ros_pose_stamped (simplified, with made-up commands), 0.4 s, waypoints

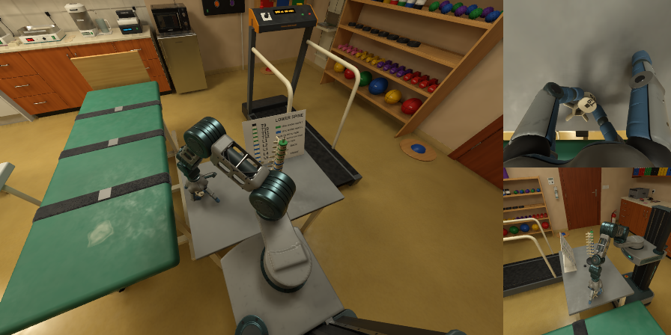R 552 222 23, 0 0 -100, -70 71 0, 27, tips 0 -21 157, 105 0 153, 0 25 157, -106 0 152. Base. Head -22 52. Camera 11 135 855, 58 -23 -78, -37 -93 0
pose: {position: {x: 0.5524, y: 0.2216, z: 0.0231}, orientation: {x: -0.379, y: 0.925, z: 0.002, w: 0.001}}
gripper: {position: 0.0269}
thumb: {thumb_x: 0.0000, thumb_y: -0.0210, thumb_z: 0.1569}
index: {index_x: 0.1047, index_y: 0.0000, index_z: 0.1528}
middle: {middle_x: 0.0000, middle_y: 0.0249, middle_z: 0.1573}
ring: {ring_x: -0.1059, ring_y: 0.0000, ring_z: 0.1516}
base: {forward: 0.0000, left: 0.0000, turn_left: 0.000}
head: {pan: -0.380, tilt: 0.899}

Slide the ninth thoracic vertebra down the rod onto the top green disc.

pose: {position: {x: 0.5518, y: 0.2196, z: 0.0844}, orientation: {x: -0.369, y: 0.929, z: 0.000, w: 0.000}}
gripper: {position: 0.0120}
thumb: {thumb_x: 0.0000, thumb_y: -0.0093, thumb_z: 0.1517}
index: {index_x: 0.0997, index_y: 0.0000, index_z: 0.1547}
middle: {middle_x: 0.0000, middle_y: 0.0065, middle_z: 0.1484}
ring: {ring_x: -0.0981, ring_y: 0.0000, ring_z: 0.1557}
